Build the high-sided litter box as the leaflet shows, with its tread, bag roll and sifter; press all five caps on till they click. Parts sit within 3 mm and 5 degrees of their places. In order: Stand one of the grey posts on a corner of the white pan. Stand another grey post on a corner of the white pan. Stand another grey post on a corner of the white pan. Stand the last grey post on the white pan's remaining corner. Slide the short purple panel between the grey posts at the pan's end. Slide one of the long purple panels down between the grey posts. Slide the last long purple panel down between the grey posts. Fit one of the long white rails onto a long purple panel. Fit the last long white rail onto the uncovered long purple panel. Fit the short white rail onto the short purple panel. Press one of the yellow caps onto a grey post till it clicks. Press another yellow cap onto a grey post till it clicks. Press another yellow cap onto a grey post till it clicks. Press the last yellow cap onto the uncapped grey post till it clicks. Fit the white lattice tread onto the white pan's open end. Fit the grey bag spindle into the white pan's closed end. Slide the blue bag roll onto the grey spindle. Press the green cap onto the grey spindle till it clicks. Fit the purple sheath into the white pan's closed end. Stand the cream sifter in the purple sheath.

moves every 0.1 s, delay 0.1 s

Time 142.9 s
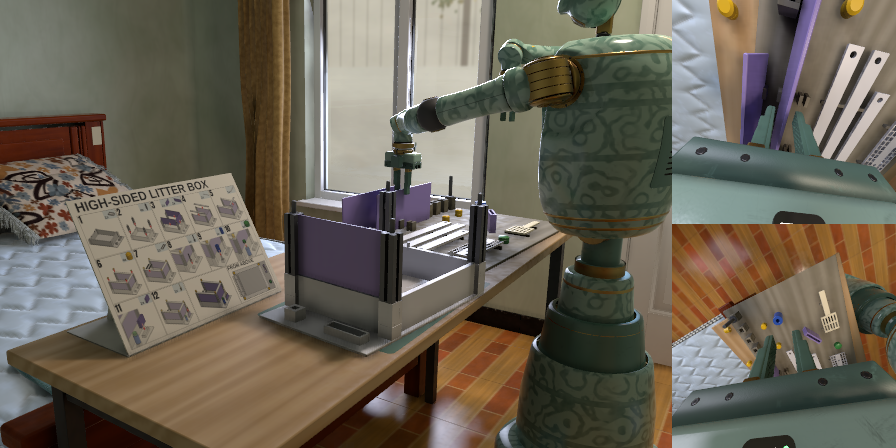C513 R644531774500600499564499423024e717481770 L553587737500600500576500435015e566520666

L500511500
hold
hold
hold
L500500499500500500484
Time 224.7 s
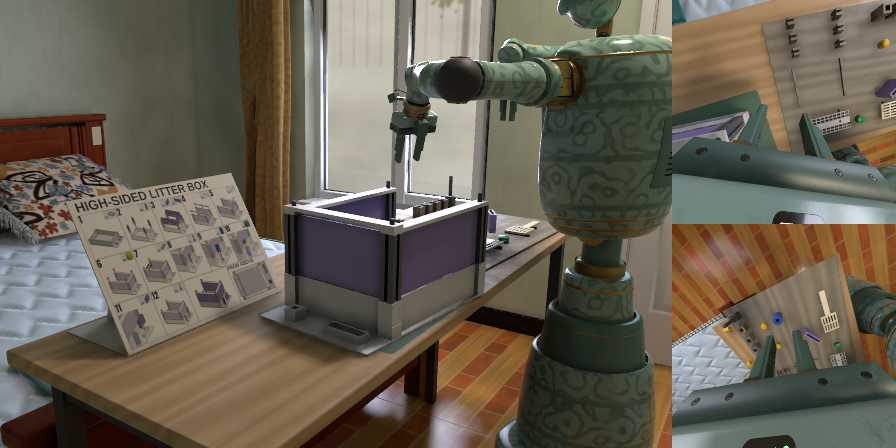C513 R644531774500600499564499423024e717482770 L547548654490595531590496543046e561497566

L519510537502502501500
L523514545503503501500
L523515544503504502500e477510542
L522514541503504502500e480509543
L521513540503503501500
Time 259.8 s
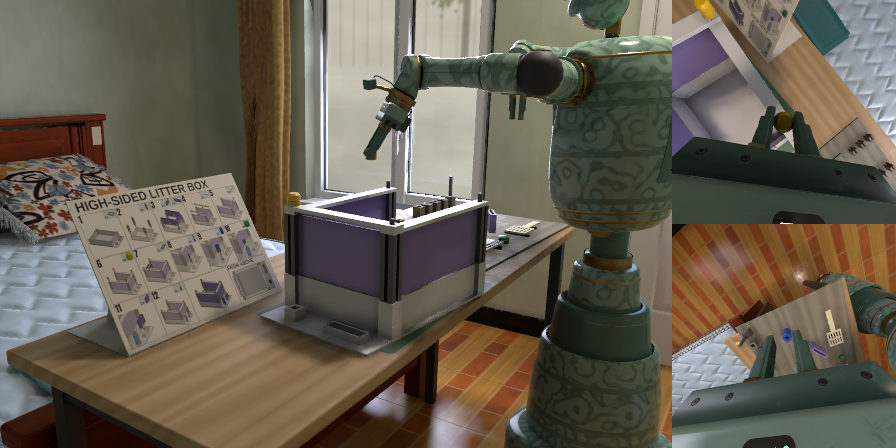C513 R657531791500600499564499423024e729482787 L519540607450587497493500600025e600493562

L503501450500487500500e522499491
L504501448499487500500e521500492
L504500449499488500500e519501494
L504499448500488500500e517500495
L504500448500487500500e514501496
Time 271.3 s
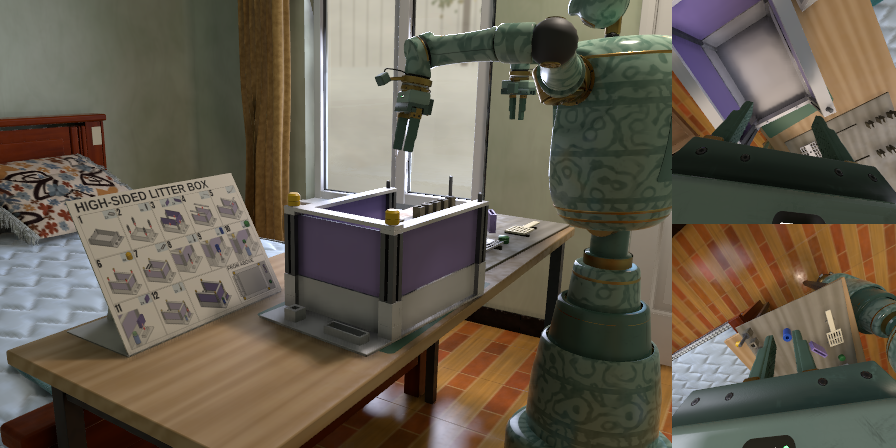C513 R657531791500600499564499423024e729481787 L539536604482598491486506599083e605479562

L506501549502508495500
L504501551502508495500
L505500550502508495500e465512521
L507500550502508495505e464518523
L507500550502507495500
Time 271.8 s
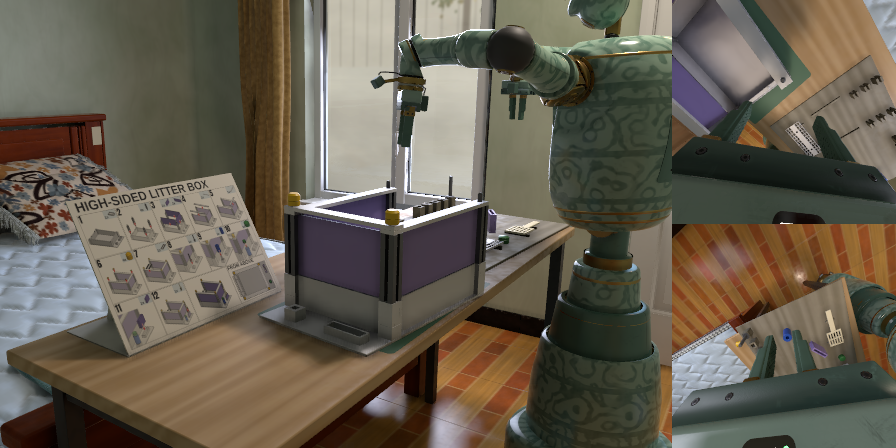C513 R657531791500600499564499423024e729481787 L542536632491599496502504600091e588482571

L506500550502507495503
L505501547502507496500
L504501541501507497500
L503500531501505497500
L502499523501503498500
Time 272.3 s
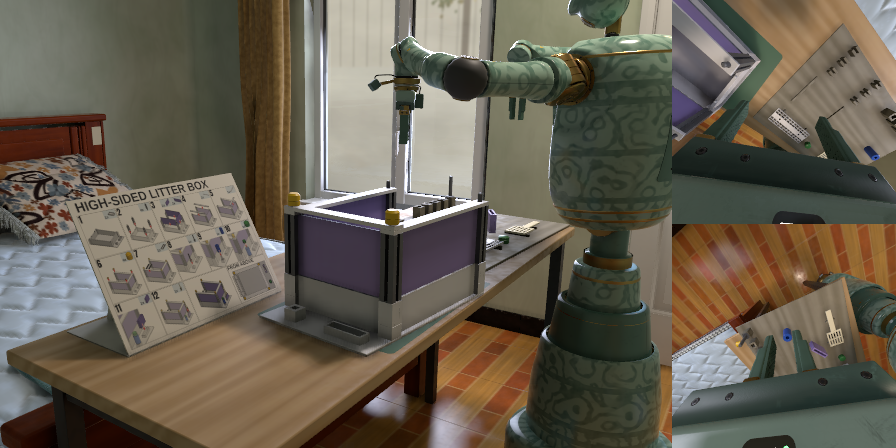C513 R657531791500600499564499423024e729481787 L545537657498600499515501599094e570496589

L501499511501502499500
L501500503501501500504
L501500500500500500500
L501499500500500500497
L500499500
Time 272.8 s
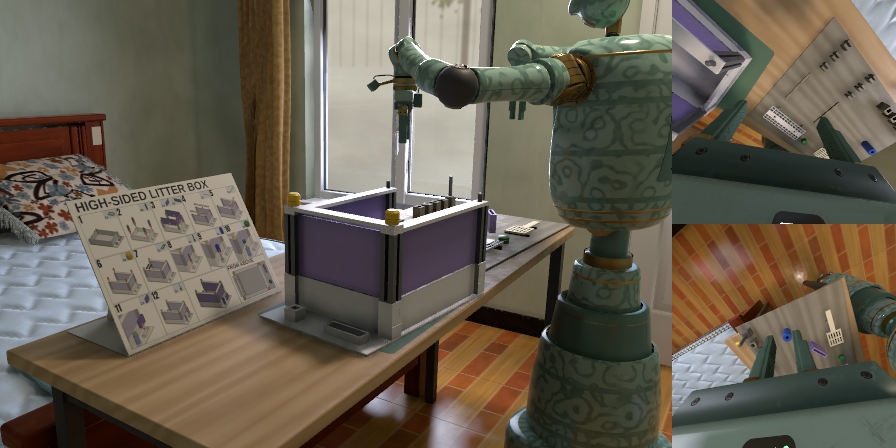C513 R657531791500600499564499423024e729481787 L546536661500600500518500598098e566500594

hold
hold
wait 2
B500500502
B500500508
B500500518
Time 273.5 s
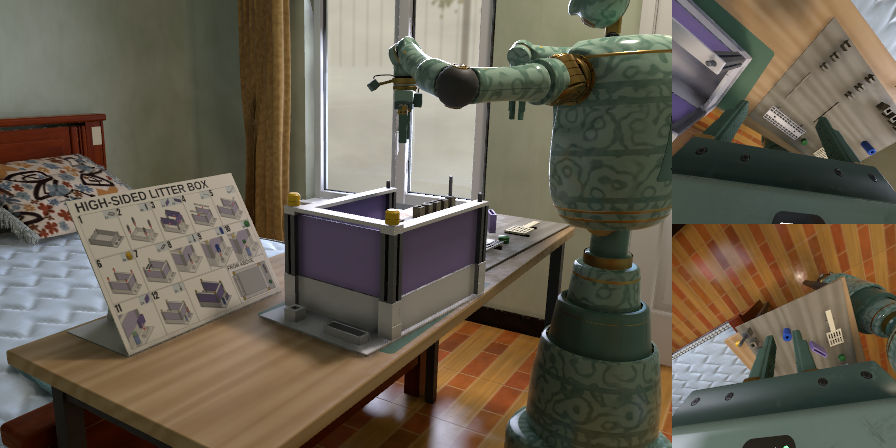C513 R656531791500600499564499424024e729481787 L545536661500600500517500599095e566500594

B500501528
L500500499 B501502536
B501502544
B501502552
B501502559
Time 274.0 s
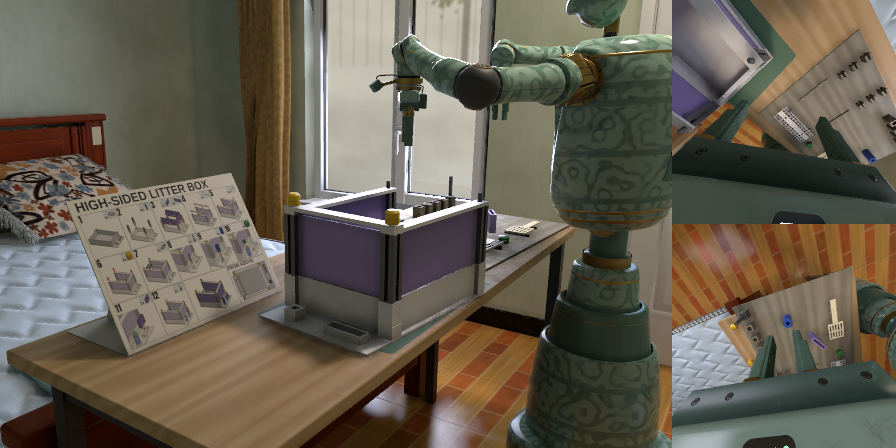C513 R638531785500600499574499433024e713481790 L546536641500600500504500600095e574500580

B500503566
B500503571
B501503574
B501503578
B501503580
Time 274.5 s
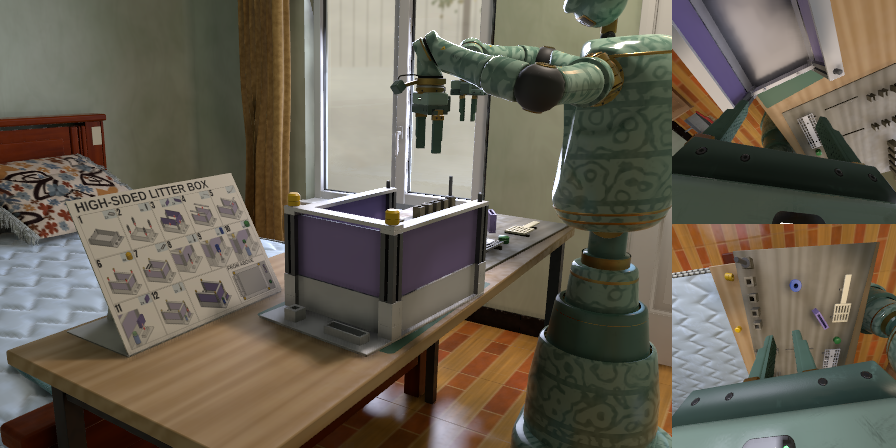C513 R610531769500600499588499452024e679481791 L554536607500600500480500598095e597500553

B501503580
B501503579
B501504577
B501504575
B500503569
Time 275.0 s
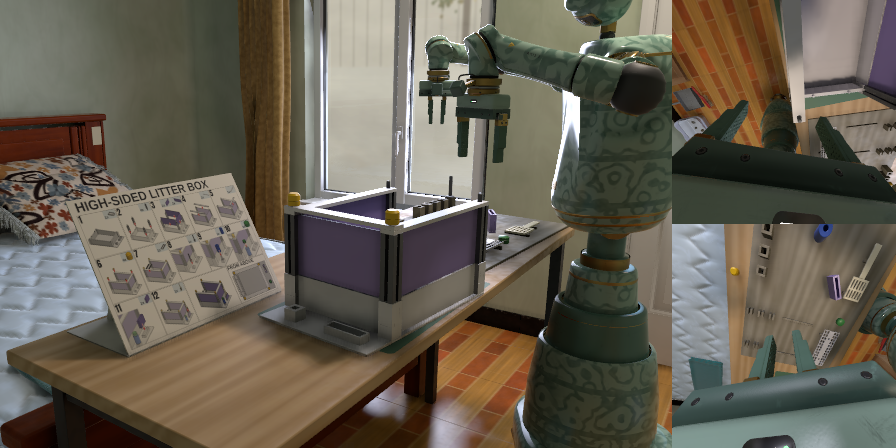C513 R579531739501600499598499481024e638481781 L574536568500600500452500587095e633500529

B500502565
B501502560
B501502551
B500502544
B500502536
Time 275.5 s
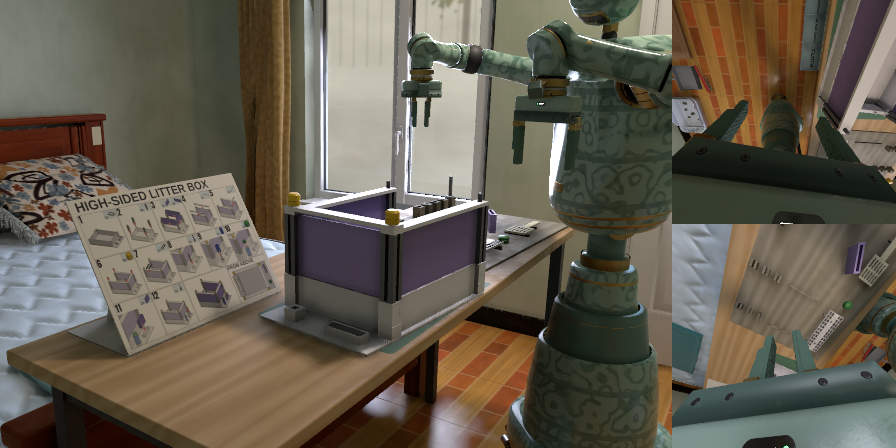C513 R562531708501600500600499506024e610481765 L600536541500600500431500572095e664500519

B500501527
B500500517
B501500507
hold
hold
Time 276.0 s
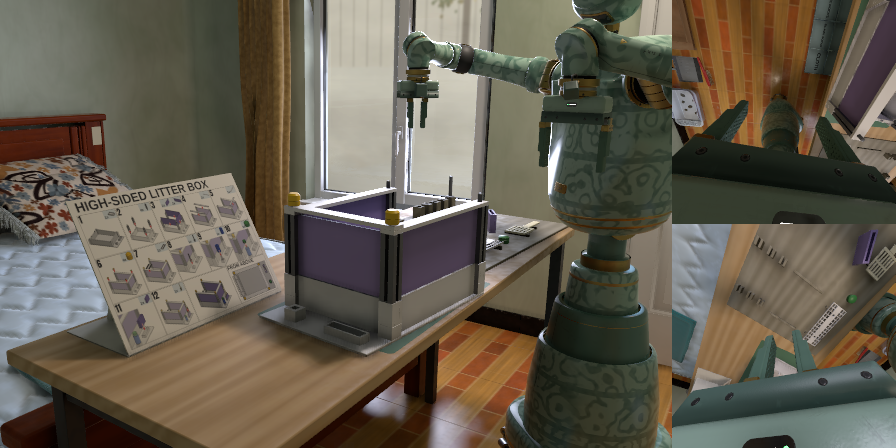C513 R558531698501600500599499514024e600481757 L609536535500600500426500567095e677500517

hold
R500506509501497501505
R499514519503494502500
R498521530505492503500
R498526537505490504504
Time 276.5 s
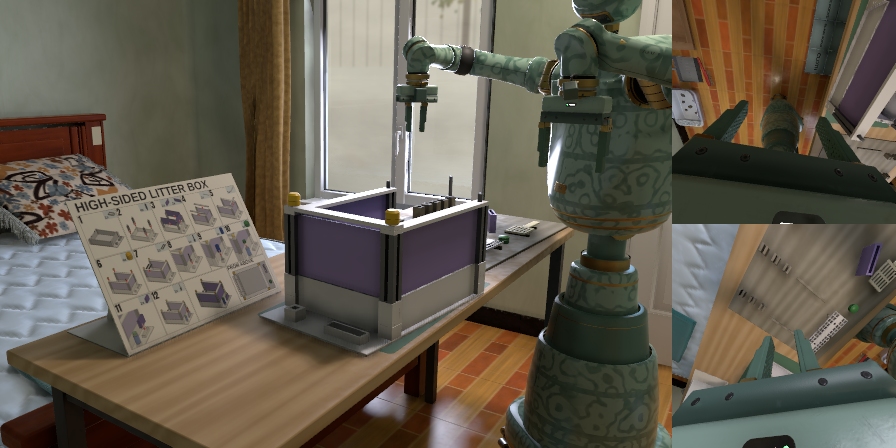C513 R558535704499600503598501519029e602482760 L609536535500600500426500567095e677500517

R498529540506488504500
R498528540506488504503
R498526540506489504500
R499526541506489504504
R499527541506489504500
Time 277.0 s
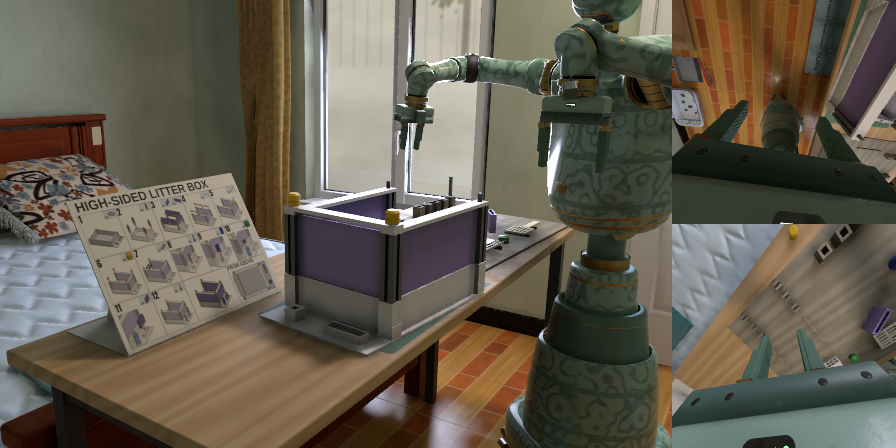C513 R557551726490599512591505540040e611488771 L609536535500600500426500567095e677500517

R499528541506489504503
R499528541506488504500
R499527541506488504500
R499528538506489505500
R499530534506489505500
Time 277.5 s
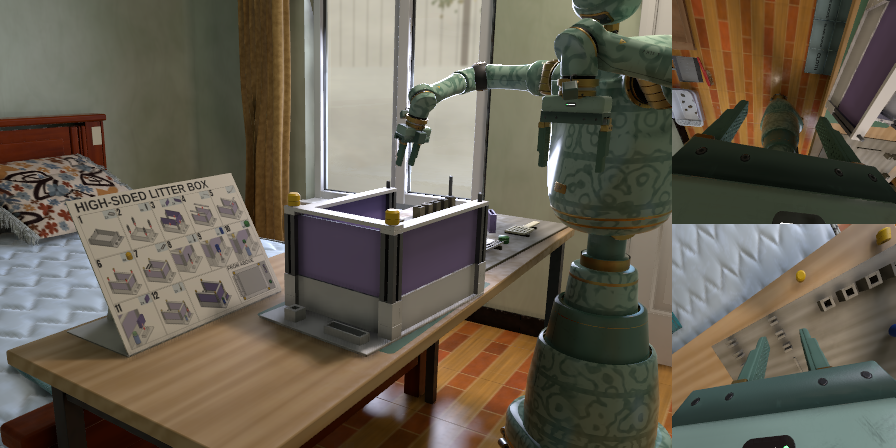C513 R556566748479596519580505560043e622494780 L609536535500600500426500567095e677500517

R499532530507488504500
R499535529507487505505
R499536528506488505500
R499536529506488505500
R500533526506488504497
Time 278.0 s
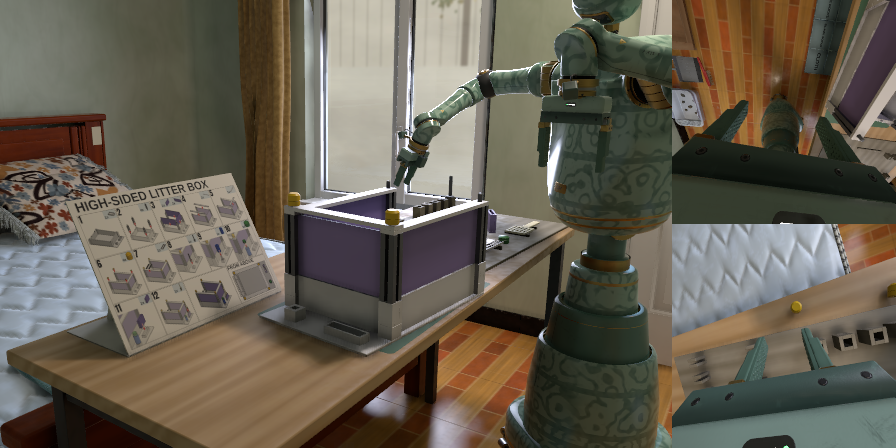C513 R555585765466591525563503578048e629501784 L609536535500600500426500567095e677500517

R501530523505490504500
R500523517504493504500
R500516511502495503500
R500508505501497501500
hold
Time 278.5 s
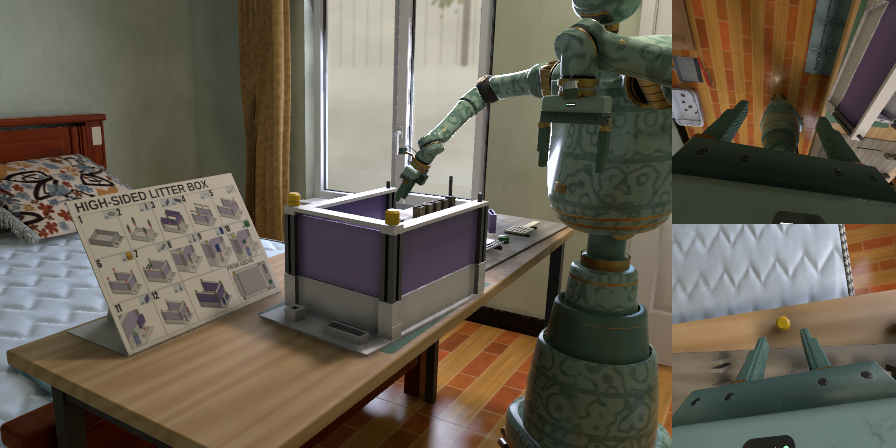C513 R556598775457587525551500586045e630505785 L609536535500600500426500567095e677500517

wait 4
R499500500
hold
hold
hold
R499504501
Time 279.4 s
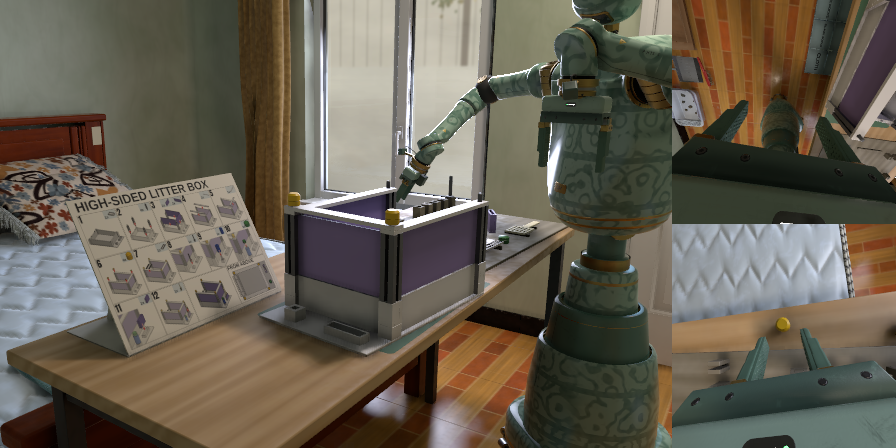C513 R555599775457587526550499586045e630505785 L609536535500600500426500567095e677500517

R496510502500500500503
R494515502
R492517503500500501494
R491518504e486507491
R491518504
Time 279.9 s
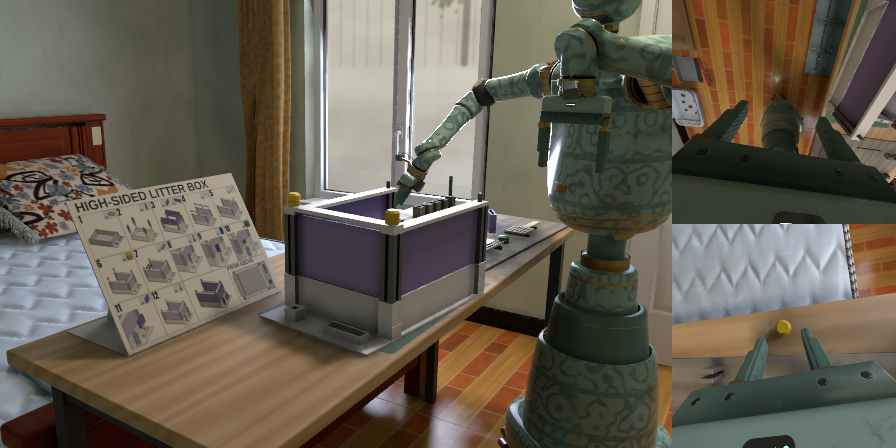C513 R553605776457587526550499587042e626508782 L609536535500600500426500567095e677500517

R492516504
R494515505
R495511504
R496508502
hold
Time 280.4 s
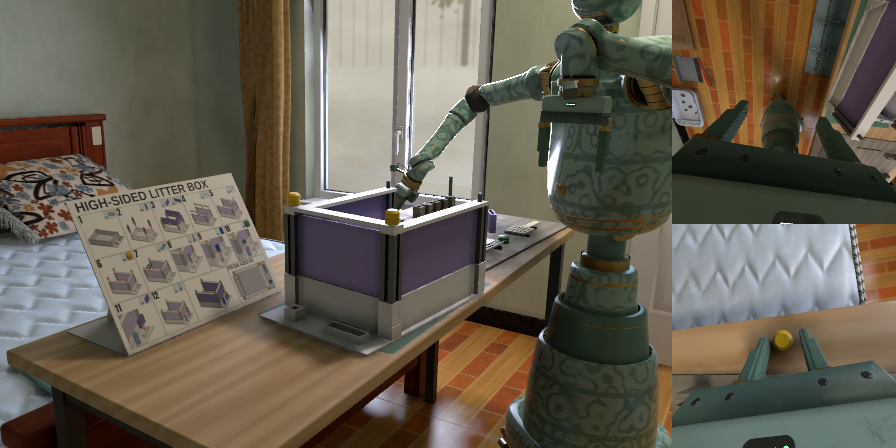C513 R548614778457586526550500586042e620513777 L609536535500600500426500567095e676500517

R500501500
hold
hold
R500499500500500500460
R500499500500500500460
R501500500500500500460
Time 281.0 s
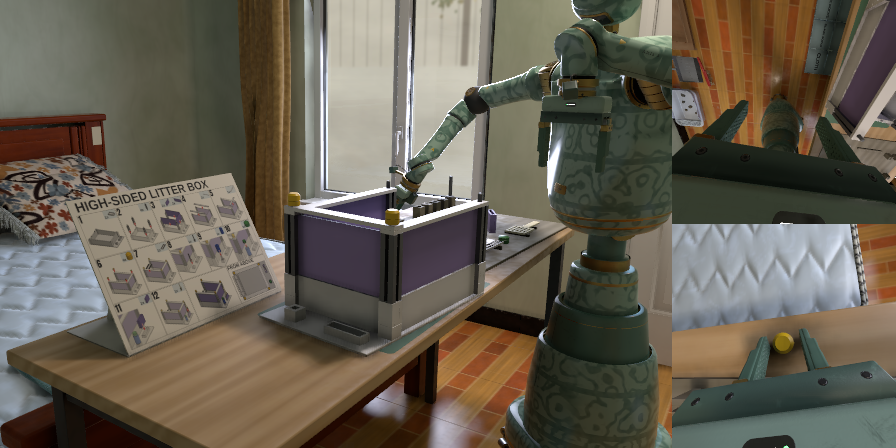C513 R548615778457586525550500587041e619514777 L609536535500600500426500567095e676500517

hold
hold
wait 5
R502488500
R503475499
R501464498
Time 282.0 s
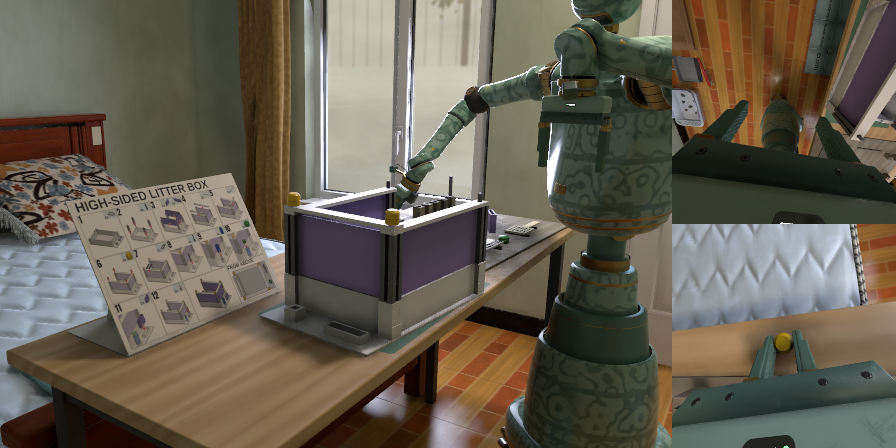C513 R548613778457586526550499587025e620512778 L609536535500600500426500567095e676500517

R498458496
R496458490500499500500
R494461482500497500500
R492468472500496500500
R490473464500495500500
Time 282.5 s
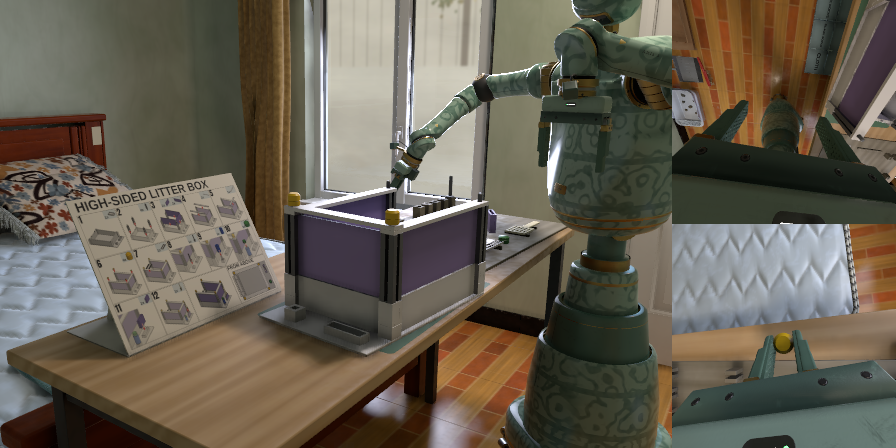C513 R547592774456586524548500588025e627503783 L609536535500600500426500567095e676500517

R487475460500495500500e484490491
R486476459500495499500
R486475458500494499500
R487474459500494500500
R487473460500495501500
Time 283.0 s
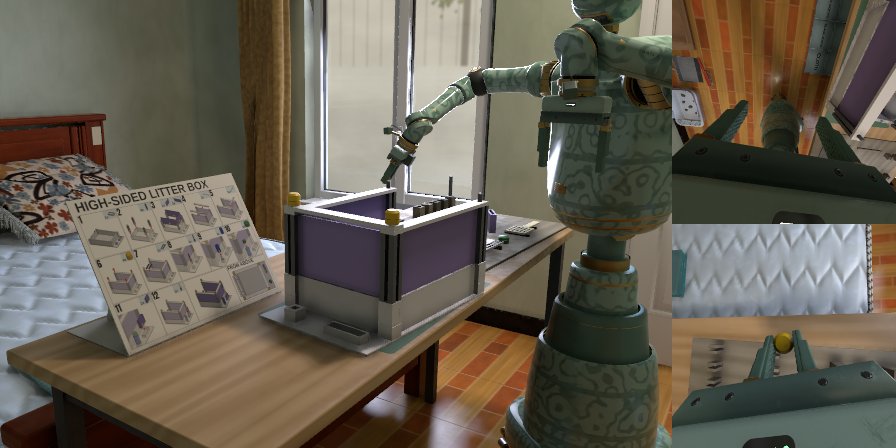C513 R540578752454587520539499592025e619498779 L609536535500600500426500567095e676500517

R487476460500495500500
R487476459500494500500
R487475460500494500500
R489476460499495500500
R491478459499494500500
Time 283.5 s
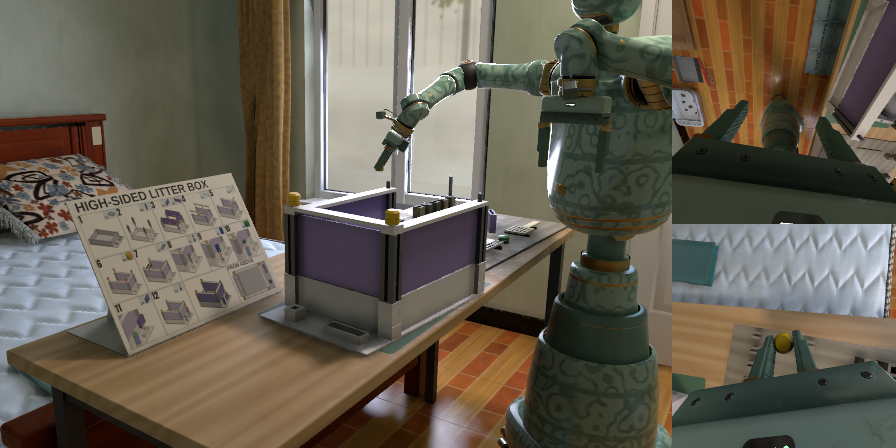C513 R533564730452586515529499596025e609493770 L609536535500600500426500567095e676500517

R494482456500493500500
R497486454500493500500
R500489453500493500500
R502491453500493500500
R501491453500493500500
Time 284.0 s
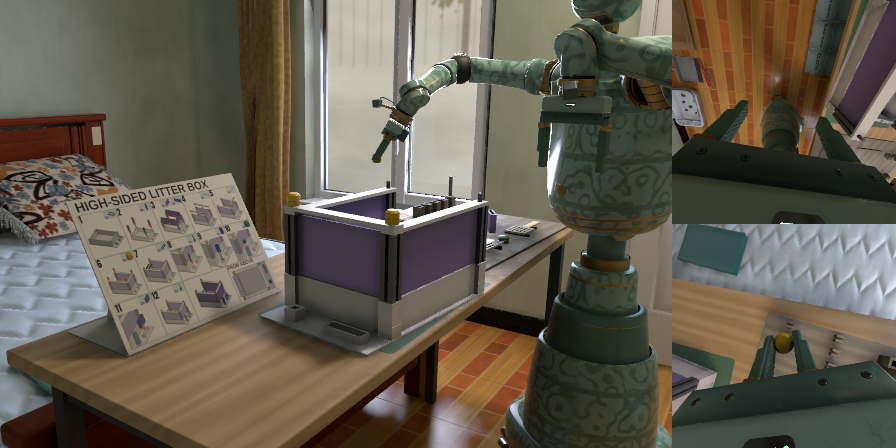C513 R530555705451587509517499599025e599488757 L609536535500600500426500567095e676500517

R500490452500492500500
R502490453500492500500
R503490452499493501500
R502488452499493501500
R501488453500492500500
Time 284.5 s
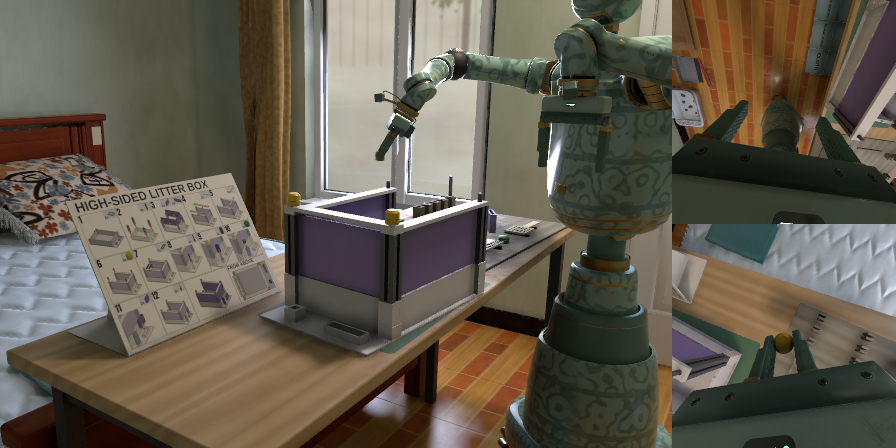C513 R530550679450586502503499600025e591485740 L609536535500600500426500567095e676500517

R501488453500492500500
R501488451499492500500
R502490452499493500500
R502493452500493501500
R502500454500494501500
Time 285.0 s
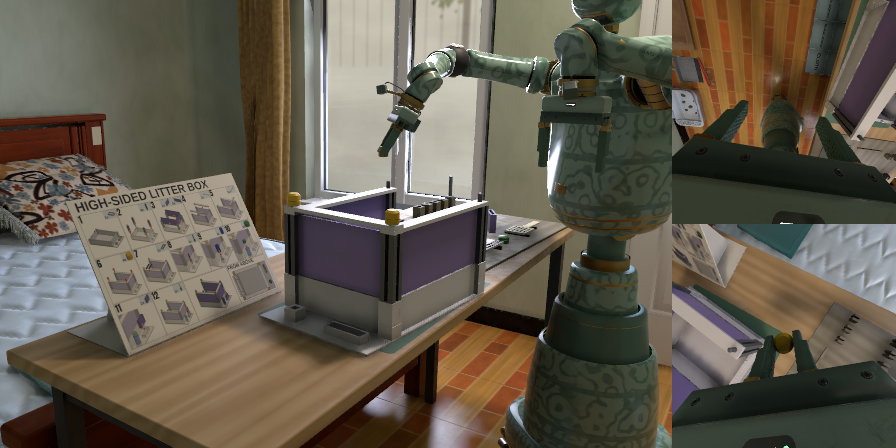C513 R530544652451587495489500599025e587483720 L609536535500600500426500567095e676500517

R502509457499496500500
R501515463
R500517471500499501500
R499516479
R498512487
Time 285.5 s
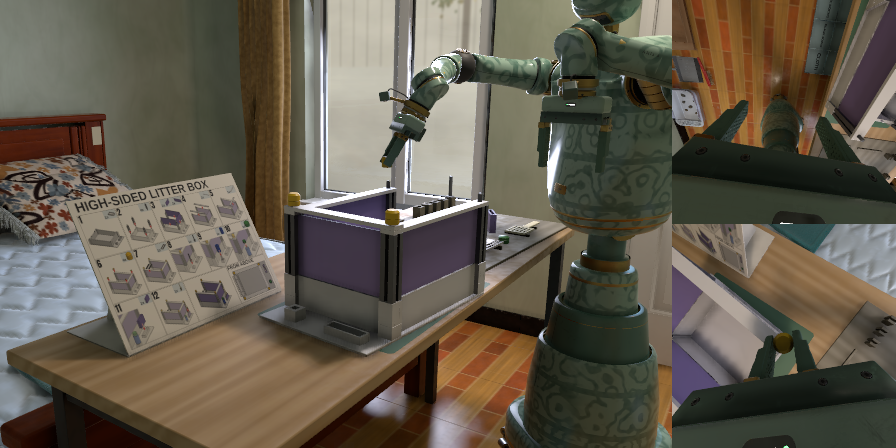C513 R531548631451587492483500599025e588488699 L609536535500600500426500567095e676500517

R499507495
hold
hold
hold
hold
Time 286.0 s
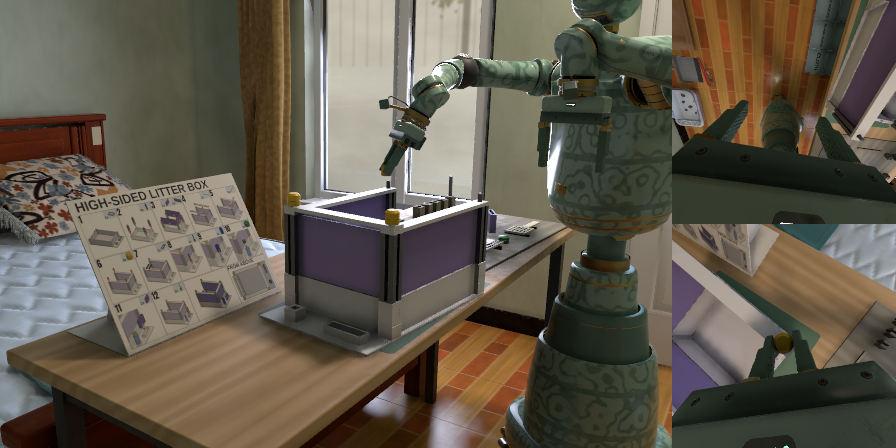C513 R530553626450586492482499598025e589491695 L609536535500600500426500567095e676500517

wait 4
R502501500
R504503500
R504504500
R503504500
R502503500
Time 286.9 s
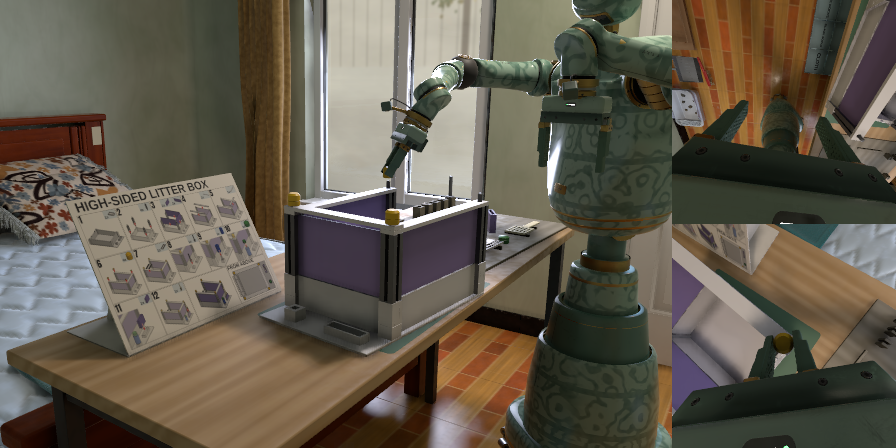C513 R531554626450586492482499598025e588492696 L609536535500600500426500567095e676500517

R502502500
hold
hold
hold
R499500500
R499501500
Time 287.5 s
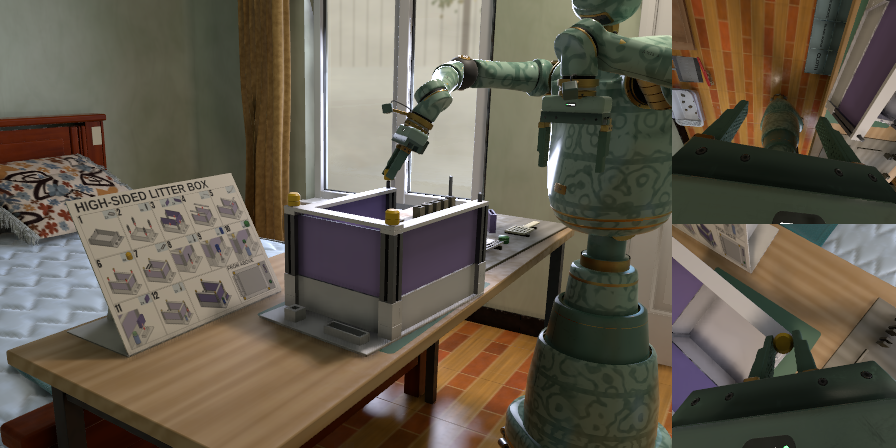C513 R532555626450586492482499598025e588492696 L609536535500600500426500567095e676500517

hold
R500500500
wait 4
R501499500
hold
R501500500
R501501500
R501502500
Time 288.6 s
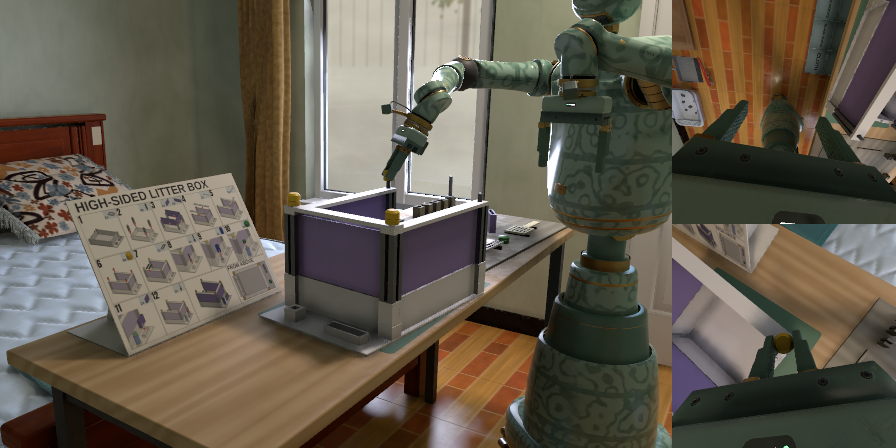C513 R532556626450586492482499598025e589493695 L609536535500600500426500567095e676500517

hold
R500501500
R500502500
R500502500
hold
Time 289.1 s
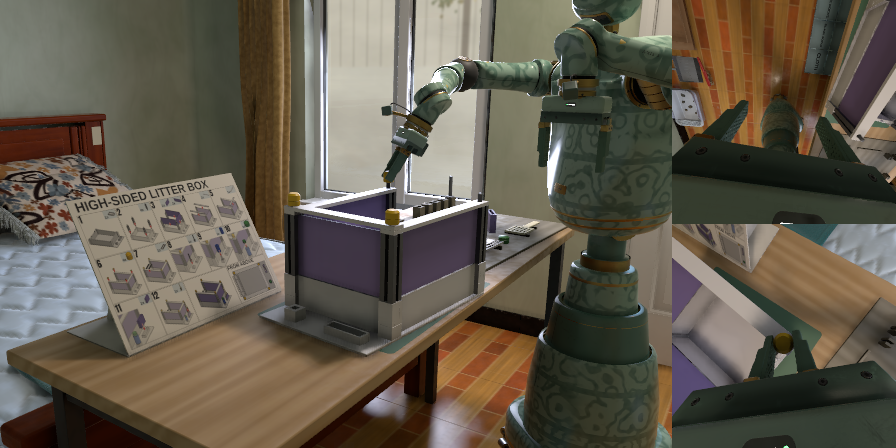C513 R532556626450586492483499598025e589493695 L609536535500600500426500567095e676500517

R500502500
R501502500
R501502500
R501502500
R501502500
